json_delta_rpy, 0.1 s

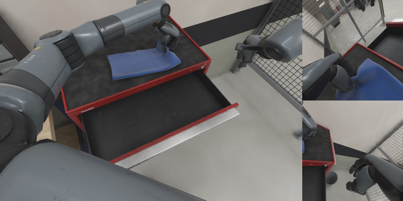R 636 -141 1092, 14 1 -99, 99 6 14, 25, tips 17 26 124, 25 68 125, 6 67 125, -14 68 121. L 712 151 1002, -4 5 -100, -58 81 6, 5, tips 16 -29 124, 24 -51 125, 6 -50 126, -13 -48 121. Camera 116 24 1502, 50 18 -85, 34 -94 0

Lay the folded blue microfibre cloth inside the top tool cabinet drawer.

{"left": {"position": {"x": -1.0, "y": 1.5, "z": 5.4}, "grip": 0.00}}
